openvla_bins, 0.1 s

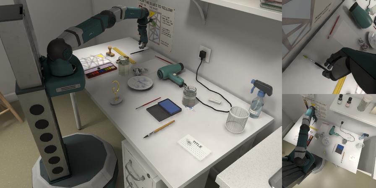R -4 -363 1646, -34 41 85, 32 90 -31, 13, tips 15 33 124, 24 61 125, 7 61 125. Base. Camera 717, 1 -81 -58

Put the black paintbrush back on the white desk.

128 128 128 128 128 128 35 128 128 128 128 128 128 128 128 128 128 128 128
